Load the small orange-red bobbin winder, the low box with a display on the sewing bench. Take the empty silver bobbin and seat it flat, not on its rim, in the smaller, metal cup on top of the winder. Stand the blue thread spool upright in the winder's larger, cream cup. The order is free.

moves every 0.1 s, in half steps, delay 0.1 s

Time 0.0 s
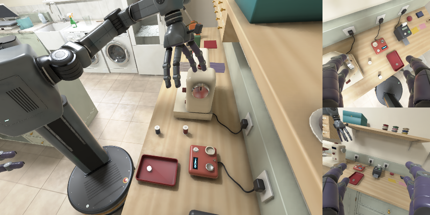C545 R386588276600507502504476403151t522413676i522587676m478587676r478413676e248649317 L517581370521590462435484426151t522588676i522412676m478412676r478588676e436556469

hold
R500496500 L500496500
R500486500e500486500 L500486500e500486500
R500474500e499472502 L500472500e500472500
R498464500e500462502 L498462500e500462500
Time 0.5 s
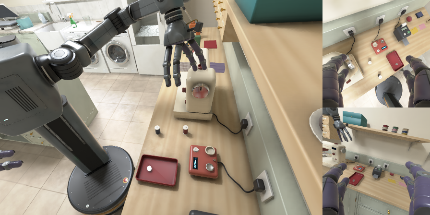C545 R386585276600507502504476403151t522413676i522587676m478587676r478413676e249647316 L518579370521590462435484426151t522588676i522412676m478412676r478588676e436554469

R498454500e500460494 L498454500e502460500
R500450500e501458489 L500450500e501458498
R500456498e500460494 L500456500e502460500
R500460498e500462500 L500460498e500462500
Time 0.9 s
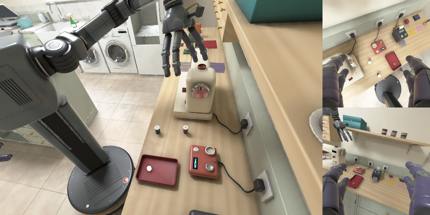C545 R386575276600507502504476403151t522413676i522587676m478587676r478413676e249639315 L517569370521590462435484426151t522588676i522412676m478412676r478588676e436546469

R500460500e500460502 L500460500e500460500
R500460502e500458502 L500460500e500458500
R500458500e500458500 L500458500e500458500
R500458500e500458500 L500458500e500458500
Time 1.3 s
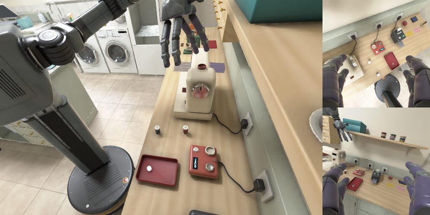C545 R386566276600507502504476403151t522413676i522587676m478587676r478413676e249630315 L517560370521590462435484426151t522588676i522412676m478412676r478588676e436537469

R500460500e499458502 L500460500e498458500
R500460500e499460502 L498460500e498458500
R498460500e500460502 L498460500e500460500
R498460500e500460502 L500460500e500460500
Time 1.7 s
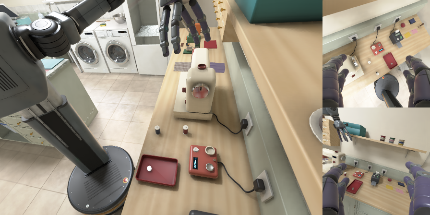C545 R386557276600507502504476403151t522413676i522587676m478587676r478413676e249620315 L517550370521590462435484426151t522588676i522412676m478412676r478588676e436527469

R500466500e500460506 L500464500e498460500
R500476500e498464515 L500476500e497464503
R500488500e499480511 L500490500
hold
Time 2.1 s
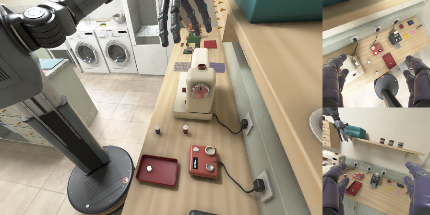C545 R386550276600507502504476403151t522413676i522587676m478587676r478413676e248612317 L517544370521590463435484426151t522588676i522412676m478412676r478588676e436519469

hold
hold
hold
L494518483500502498500t500497500i500503500m500503500r500497500
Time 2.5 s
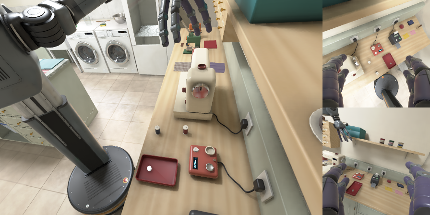C545 R386550276600507502504476403151t522413676i522587676m478587676r478413676e248611317 L518544370521590462435484426151t522588676i522412676m478412676r478588676e436518469

L489540466497502495500t500489500i500511500m500511500r500489500
L486560452494504493500t500488500i500512500m500512500r500488500
R500500498 L482572445494506491500t500490500i500511500m500511500r500489500
L479580443493508489500t500494500i500511500m500511500r500489500
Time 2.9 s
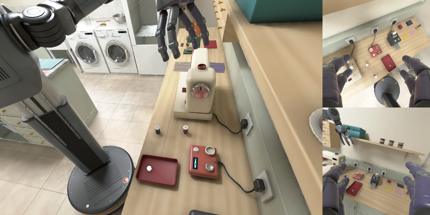C545 R386550276600507502504476403151t522413676i522587676m478587676r478413676e248611317 L515554362523588459432485428134t522576676i522424676m478424676r478576676e435519470

L480584447491508488500t500495500i500511500m500511500r500489500
L480588454491508488500t500495500i500511500m500511500r500489500
L478588456490508486500t500493500i500511500m500511500r500489500e495510505
L476590461488510486500t500492500i500511500m500511500r500489500e495514505
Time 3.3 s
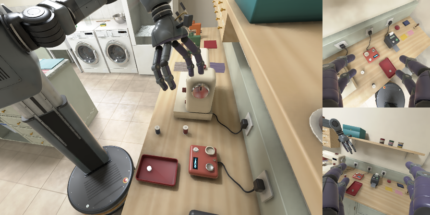C545 R386550276600507502504476403151t522413676i522587676m478587676r478413676e248611317 L511573350528584453427487433114t522569676i522436676m478436676r478564676e435519470

L475594465488510486500t500492500i500512500m500512500r500489500
L473596474488510485500t500492500i500512500m500512500r500488500
L469598483488510485500t500491500i500512500m500512500r500488500
L467596494488510485500t500491500i500512500m500512500r500488500
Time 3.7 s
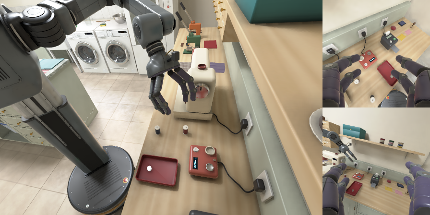C545 R386550275600507502504476403151t522413676i522587676m478587676r478413676e248611317 L505594343533576444421490440090t522559676i522450676m478450676r478550676e434521471

L466596503490510484500t500491500i500512500m500512500r500488500e497502503
L462596514490508486500t500491500i500505500m500505500r500490500e497504503
L460590522491508488500t500489500i500505500m500505500r500495500e495504503
L465572525493508489500t500488500i500504500m500504500r500496500e498496500
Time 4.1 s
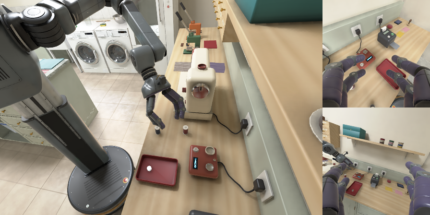C545 R386550275600507502504476403151t522413676i522587676m478587676r478413676e248611317 L498615344537567436416494446067t522548676i522461676m478461676r478537676e434521471

L471552524494506493500t500493500i500501500m500501500r500499500e500492498
L477544524497504495500t500494499i500512498m500512498r500488498e508484490
L479548530496502493500t500496500i500502500m500502500r500499500e520472481
L468558543494504493500t500491498i500512497m500512497r500489497
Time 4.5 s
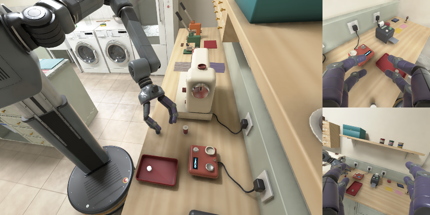C545 R386550276600507502504476403151t522413676i522587676m478587676r478413676e248611317 L492627349538562432414498450051t522537676i522468675m478468675r478531675e434519470

L461564557494506493500t500498500i500496500m500496500r500505500
L460562564497506495500
L463556567497502497500
L470546561i500497501m500497501r500503501
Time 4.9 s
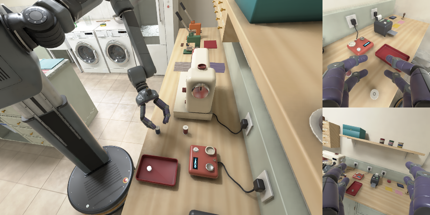C545 R386550275600507502504476403151t522413676i522587676m478587676r478413676e249611317 L484640362539558428412500453048t522534676i522467675m478467675r478533675e438515467

L477536549
L482526534
L489516523
L495508512
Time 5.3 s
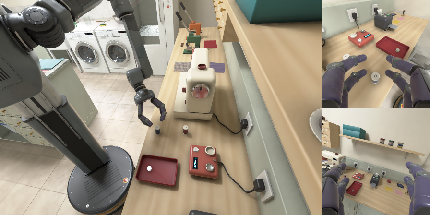C545 R386550276600507502504476403151t522413676i522587676m478587676r478413676e248611317 L479647372539557428412500453050t522534676i522465676m478465676r478535676e439515466

hold
L500500500
hold
hold
L501516498
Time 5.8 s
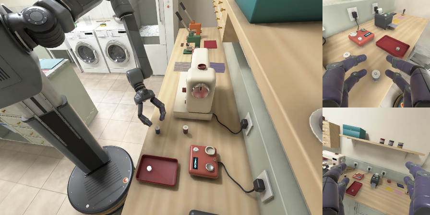C545 R386550276600507502504476403151t522413676i522587676m478587676r478413676e248611317 L479648373539557428412500452050t522534676i522465676m478465676r478535676e439515466

L505532495500502500500
L506538492
L506538492
L505532495
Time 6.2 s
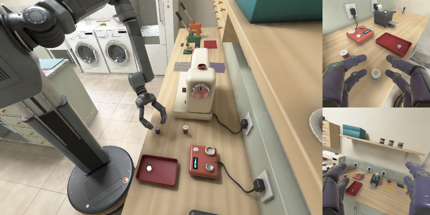C545 R386550276600507502504476403151t522413676i522587676m478587676r478413676e248611317 L480655372538557427412500453050t522534676i522465676m478465676r478535676e444520464

L501524498
L500516498
L501510498
hold
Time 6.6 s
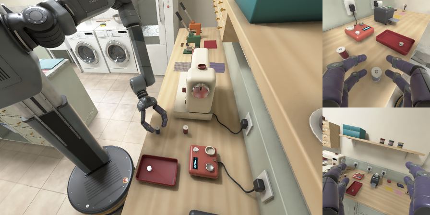C545 R386550276600507502504476403151t522413676i522587676m478587676r478413676e248611317 L480660371538557427412500453050t522534676i522465676m478465676r478535676e448525461

hold
hold
hold
L498500500t500496500i500504500m500504500r500496500
L499502502t500488500i500512500m500512500r500488500
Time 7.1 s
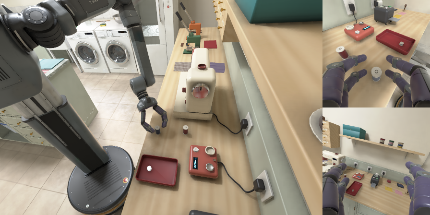C545 R386550276600507502504476403151t522413676i522587676m478587676r478413676e248611317 L480660371538557427412500453050t522534676i522465676m478465676r478535676e448525461

Li500512500m500512500r500488500
Lt500493500i500507500m500507500r500493500
Lt500497499i500506498m500506498r500494498
Lt500497500i500503500m500503500r500497500
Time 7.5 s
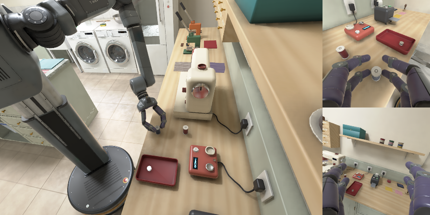C545 R386550276600507502504476403151t522413676i522587676m478587676r478413676e248611317 L480661371538557428412500453028t522523676i522476676m478476676r478524676e449525461

Lt500498499i500503499m500504499r500496499
L500496500t500496499i500506499m500508498r500492498
L501484498t500496499i500507498m500509497r500491497e486488512
L501468498t500496499i500507498m500509497r500491497e474480519
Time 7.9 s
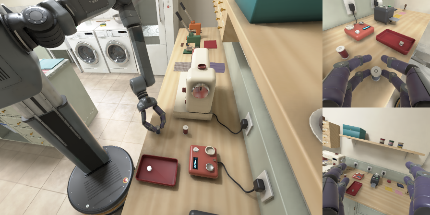C545 R386550276600507502504476403151t522413676i522587676m478587676r478413676e248611317 L480660371538557428412500453021t522520675i522480675m478477676r478522676e448525461

L501458496
L501456496
L501466496
L501480498500500500500
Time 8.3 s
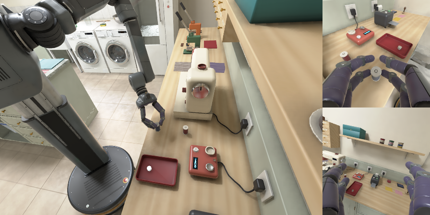C545 R386550276600507502504476403151t522413676i522587676m478587676r478413676e249611317 L481652370538557428412500453011t522517674i522486673m478478675r478522675e443520465

L502490500
hold
hold
hold
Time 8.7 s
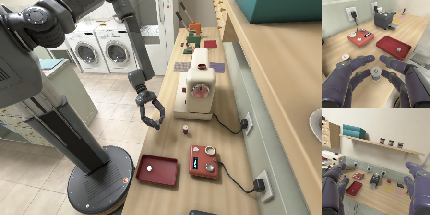C545 R386550276600507502504476403151t522413676i522587676m478587676r478413676e248611317 L481649370538558428412500453011t522516674i522487673m478478675r478522675e441517465

L521488486500492500500
L543478473500486500500
L553474466500482500500
L557472465500476500500
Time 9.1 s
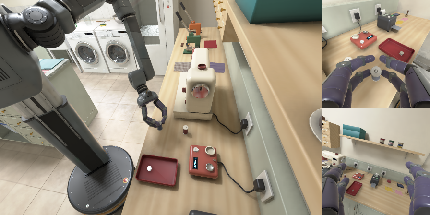C545 R386550276600507502504476403151t522413676i522587676m478587676r478413676e248611316 L486647367542557430414500448011t522516674i522487673m478478675r478522675e440518466

L557474465500474500500
L556478467500476498500
L554482470500476498500e536506472
L556486467500472498500e550498461
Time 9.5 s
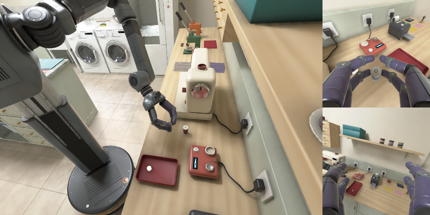C545 R386550276600507502504476403151t522413676i522587676m478587676r478413676e248611316 L499641359554558438425500434011t522516674i522487673m478478675r478522675e442523466

L564490461500468498500e553510458
L574492457501464498500
L581496453502462500500
L582500450502462500500
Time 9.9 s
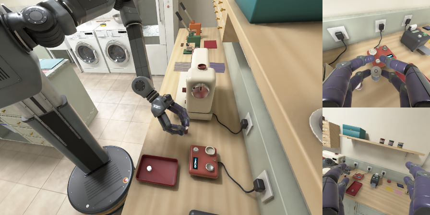C545 R386550276600507502504476403151t522413676i522587676m478587676r478413676e248611317 L514638351566557452442500419010t522516674i522487673m478478675r478522675e452526457

L586502449500464498500
L584506450500470498500
L575506454502484500500
L561506464502494500500
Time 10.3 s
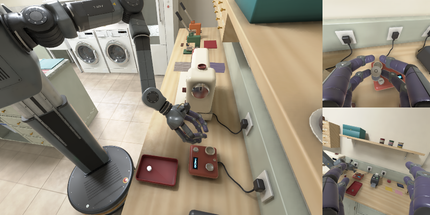C545 R386550276600507502504476403151t522413676i522587676m478587676r478413676e248611317 L533639341576557470464499407010t522516674i522487673m478478675r478522675e463538445

L545506474
L529504482
L515502492
hold
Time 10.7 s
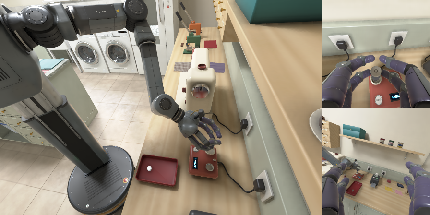C545 R386550276600507502504476403151t522413676i522587676m478587676r478413676e248611317 L544641334577558472466500406010t522516674i522487673m478478675r478522675e466544438

hold
hold
L498514500
L498526500
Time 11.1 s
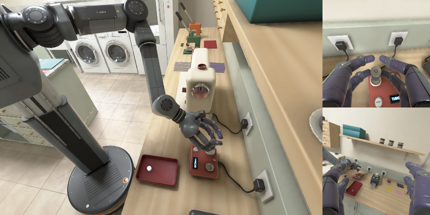C545 R386550276600507502504476403151t522413676i522587676m478587676r478413676e248611317 L544641334577557472466500406010t522516674i522487673m478478675r478522675e466544438

L500530500
L500526500
L498522500
L499516502
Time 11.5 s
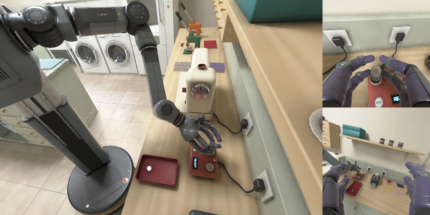C545 R386550275600507502504476403151t522413676i522587676m478587676r478413676e248611317 L544647334577558472466500406010t522516674i522487673m478478675r478522675e467547436

L500510500
L500506500
hold
hold
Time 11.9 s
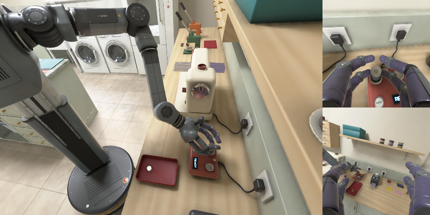C545 R386550276600507502504476403151t522413676i522587676m478587676r478413676e248611317 L544650334577557472466500406010t522516674i522487673m478478675r478522675e467548435

hold
Lt500501500i500498500m500507498r500493498
Lt500507501i500492502m500501499r500500499
Lt500513502i500484503m500493500r500507500
Lt500513502i500484503m500491501r500509501
Lt500509501m500491501r500509501
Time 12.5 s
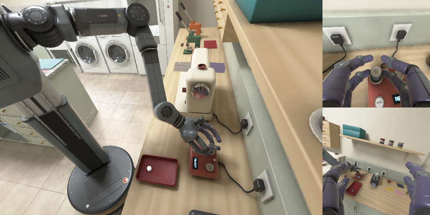C545 R386550276600507502504476403151t522413676i522587676m478587676r478413676e248611317 L544650334577558472466500406024t522523675i522480675m478476675r478524675e467548435

Lm500495500
Lm500498500r500502500
hold
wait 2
L498474500t500495500i500506500m500505500r500495500
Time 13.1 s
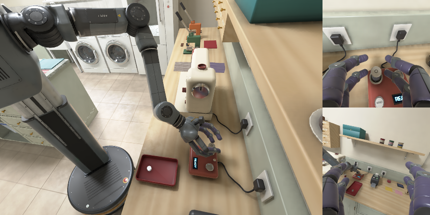C545 R386550276600507502504476403151t522413676i522587676m478587676r478413676e248611317 L544650334577558472466500406043t522532676i522469676m478468676r478532676e467548435

L491450498
L461452491500498500500t500495500m500505500r500495500
L427470488i500503499m500503499r500497499
L409492482500496500500t500495499i500508498m500508498r500492498
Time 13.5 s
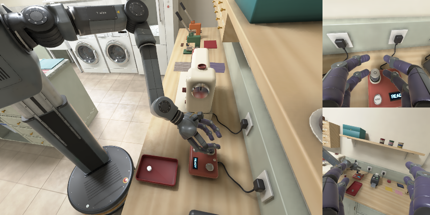C545 R386550276600507502504476403151t522413676i522587676m478587676r478413676e248611317 L540642334577558473467500406033t522527676i522474676m478473676r478527676e466544438

L404510479500494502500t500499499i500502499m500502499r500498499
L401518478500494502500t500496499i500506499m500506499r500494499
L402520480500494502500t500502501i500496501m500498501r500502501
L400520480502494501500
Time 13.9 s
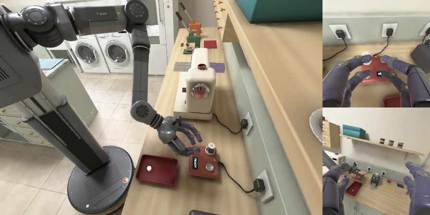C545 R386550275600507502504476403151t522413676i522587676m478587676r478413676e248611317 L519642330577558475470500405026t522524675i522479675m478477675r478523675e467546437

L400520482503494503500t500502501e512530464
L402522480501494504500
L404524479500494502500
L405530483500494502500
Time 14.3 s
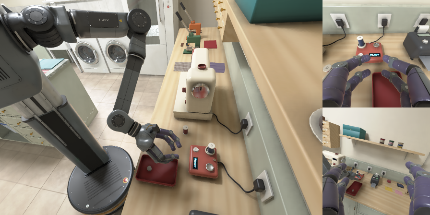C545 R386550276600507502504476403151t522413676i522587676m478587676r478413676e248611317 L497647326577560479474500404030t522525676i522475676m478476676r478524676e469553430

L411528483500494502500
L424528484
L437526487
L454520491
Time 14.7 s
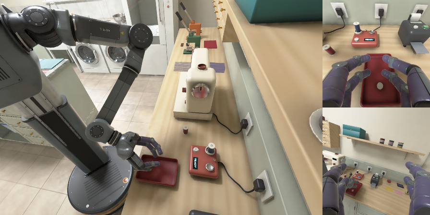C545 R386550275600507502504476403151t522413676i522587676m478587676r478413676e248611317 L478653322577561482477500403031t522525676i522475676m478476676r478524676e469564420

L469516493
L485510498
L496502499
hold
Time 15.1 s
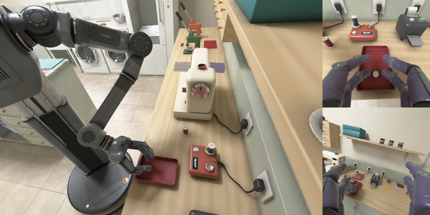C545 R386550275600507502504476403151t522413676i522587676m478587676r478413676e248611317 L470657321577561482477500403031t522525676i522475676m478476676r478524676e468569416

hold
hold
L504514499
L506528500
L506532500
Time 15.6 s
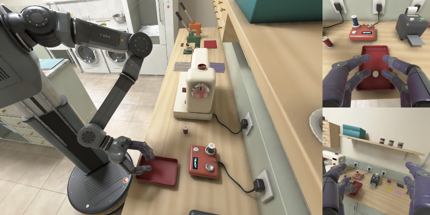C545 R386550276600507502504476403151t522413676i522587676m478587676r478413676e248611317 L470658321577561482477500403031t522525676i522475676m478476676r478524676e468570415

L506530499
L506526499
L504520499
L502512500
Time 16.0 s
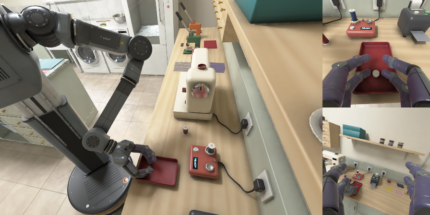C545 R386550275600507502504476403151t522413676i522587676m478587676r478413676e248611317 L472665320577561482477500403031t522525676i522475676m478476676r478524676e467572414

L500506500
L500504500
hold
Lr500501500
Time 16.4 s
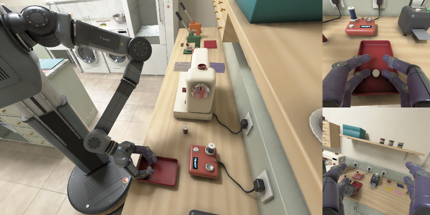C545 R386550276600507502504476403151t522413676i522587676m478587676r478413676e248611317 L472666320577561482477500403031t522525676i522475676m478476676r478524676e467573413

Lm500499501
Lt500496500i500504500m500503501r500497501
Lt500495500i500505500m500504500
L502504500t500495500m500505500r500496500
Lt500495500i500505500m500506500r500494500
Lt500495500i500505500m500505500r500494500
